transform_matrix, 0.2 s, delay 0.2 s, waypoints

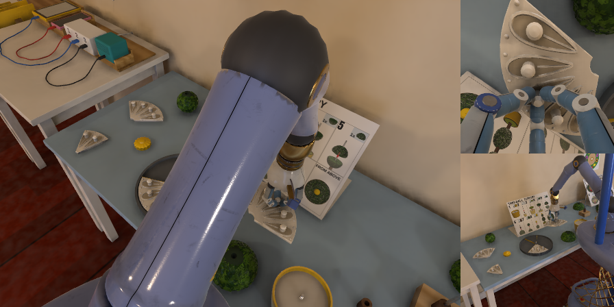R 498 158 101, -1 0 -100, -39 92 0, 8, tips 0 -11 146, 10 6 146, -12 7 146. Base. Camera 116 -92 743, 44 52 -74, 79 -61 4
matrix: -0.920 -0.391 -0.013 0.498 -0.391 0.920 -0.003 0.158 0.013 0.002 -1.000 0.101; gripper: 0.008; thumb: 0.000 -0.011 0.146; index: 0.010 0.006 0.146; middle: -0.012 0.007 0.146
base: 0.000 0.000 0.000

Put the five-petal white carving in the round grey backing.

matrix: -0.964 0.264 -0.028 0.424 0.264 0.965 0.010 0.231 0.029 0.002 -1.000 0.103; gripper: 0.000; thumb: 0.000 -0.003 0.142; index: 0.000 0.001 0.140; middle: -0.002 0.001 0.141
